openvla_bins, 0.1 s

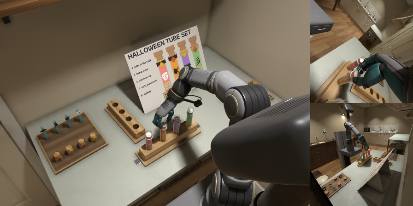R 34 79 1001, -3 67 74, -85 37 -37, 19, tips 13 23 104, 20 54 105, 6 54 105. Base. Camera 960, 0 -67 -74

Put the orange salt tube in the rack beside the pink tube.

128 130 130 128 128 128 13 128 128 128 128 128 128 128 128 128 128 128 128
